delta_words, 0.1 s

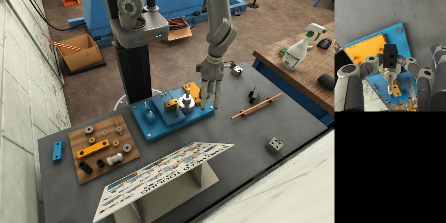R 194 591 560, 0 100 -1, 8 -1 -100, 23, tips 0 -25 175, 30 95 176, 0 22 177, -30 95 176. Base. Camera 729, 2 81 59, 100 -2 0

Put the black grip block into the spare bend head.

R left 17 up 5 away 19 ccw 13 close 15t500526489i500500500m500462481r500500500 B500500500
